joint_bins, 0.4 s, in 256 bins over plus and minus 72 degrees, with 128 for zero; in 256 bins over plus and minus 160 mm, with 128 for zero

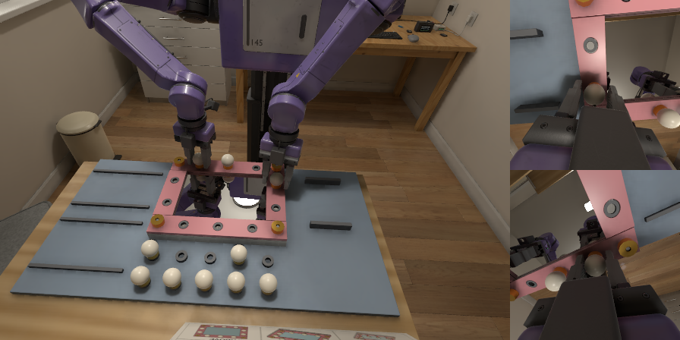R joints 119 45 37 127 -74 -62 102, 379 -189 883, 0 0 -100, -19 -98 0, 38. L joints 127 -1 36 111 -62 -36 86, 427 31 885, 16 -3 -99, -20 -98 0, 47. Torso joints 790. Base. Camera 920 18 1398, -71 -6 -70, -11 99 3

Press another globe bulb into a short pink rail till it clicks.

130 129 128 129 130 127 128 121 129 129 129 129 130 127 127 121 128 128 128 128
